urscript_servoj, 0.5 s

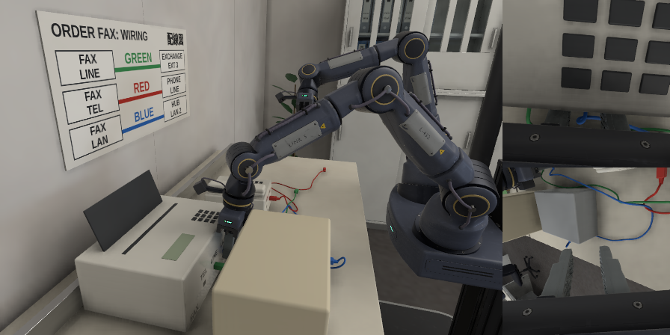R joints -51 35 -43 86 51 70 -5, 472 66 247, -1 71 -71, 1 -71 -71, 28. L joints -3 46 -38 70 13 55 -28, 585 398 48, 14 0 -99, 2 -100 0, 26. Torso joints 418. Base. Camera 373 1020 492, 24 -91 -34, -97 -26 2
servoj([-0.8948, 0.6095, -0.7436, 1.4927, 0.8944, 1.2150, -0.0909]) # right
rq_move(191) # right
servoj([-0.0518, 0.8060, -0.6646, 1.2152, 0.2349, 0.9644, -0.4974]) # left
rq_move(195) # left
set_torso([0.418])
set_base([0.000, 0.000, 0.0000])

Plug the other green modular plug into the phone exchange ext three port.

servoj([-0.9238, 0.6037, -0.7750, 1.5158, 0.8682, 1.1837, -0.0246]) # right
servoj([-0.0592, 0.7936, -0.6688, 1.2143, 0.2288, 0.9780, -0.4938]) # left
